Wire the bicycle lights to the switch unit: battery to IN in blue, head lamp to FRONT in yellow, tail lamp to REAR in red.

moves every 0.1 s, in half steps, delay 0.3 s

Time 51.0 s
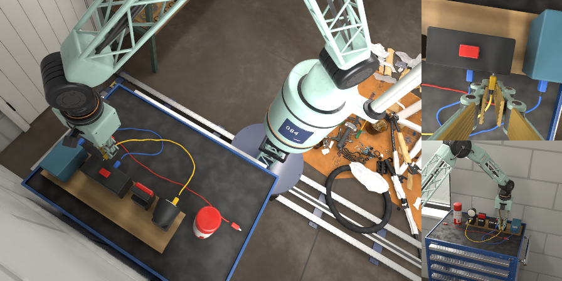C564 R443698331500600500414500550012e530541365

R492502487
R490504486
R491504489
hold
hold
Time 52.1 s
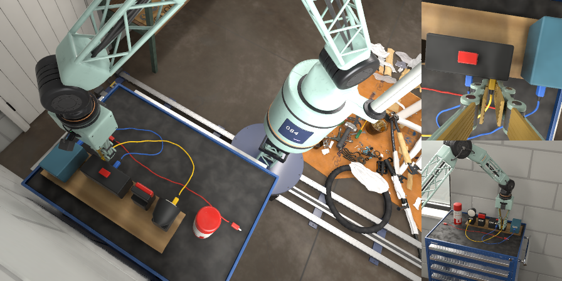C564 R442698329500600500413500550012e529542364

R501500503500500500500
hold
hold
R500500500
hold
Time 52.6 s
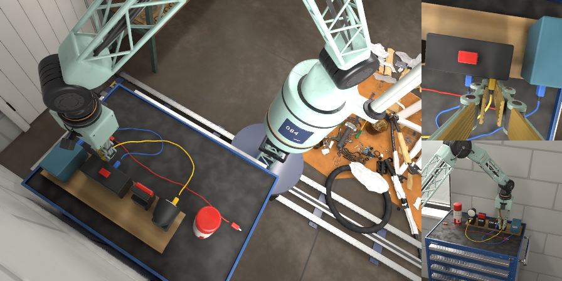C564 R442698329500600499413500550012e530541364

R504490508
R510472522
R533460527500494500500
R565462520500480500500
R594472500502466501500
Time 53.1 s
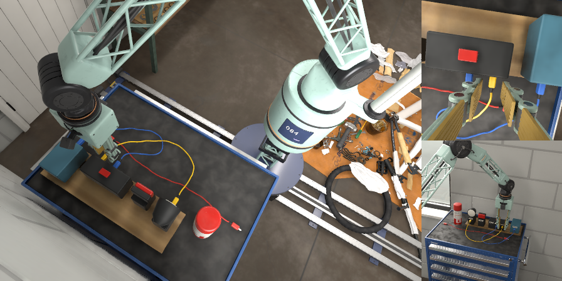C564 R443697331500600500413500550038e530541365

R611486480503454499500
R616498463503450497500
R619500453501448496500
R621498450501448496500
R619498449501448496500
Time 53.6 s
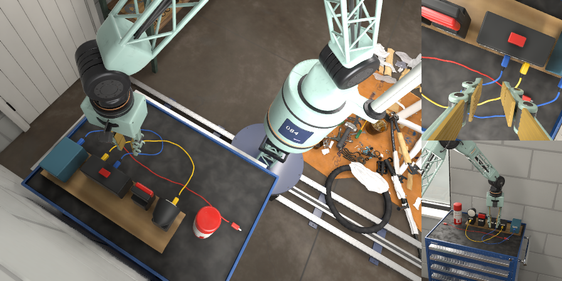C564 R460690332498600500405499530038e544529368

R617500448501448496500
R618498451499448496500
R620500452500448494500
R621506454500448494500
R621508454499448496500
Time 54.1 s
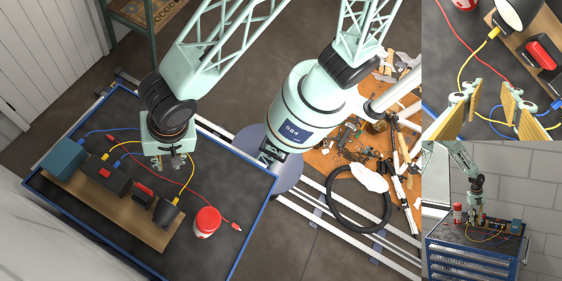C564 R494690319498600501402498480038e562520362

R618506451497450495500
R615504442498450493500
R610504430500452494500
R599508418499458496500
R578510405497466495500
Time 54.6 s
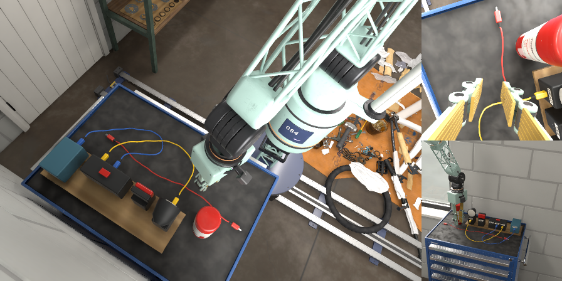C564 R522691308497600501419498442038e579514357

R547512410498476493500
R520510429498488493500
R503508457
R498504480
hold
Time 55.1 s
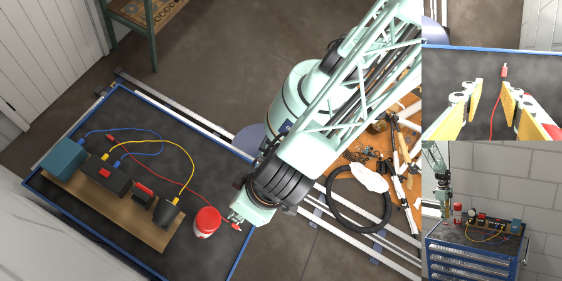C564 R544693286498600502444501417038e589515345

hold
hold
R495518494498500499486
R492538491
R489560488
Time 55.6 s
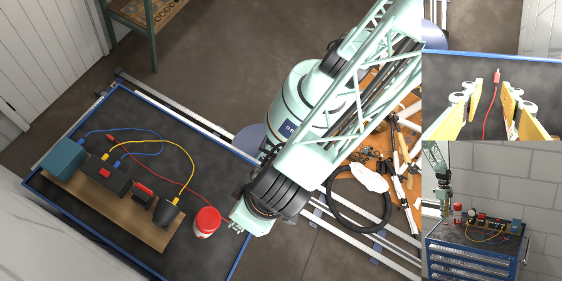C564 R544694282500600501444500417038e587517342

R490564493
R493556496
R496540499
R499518502
hold
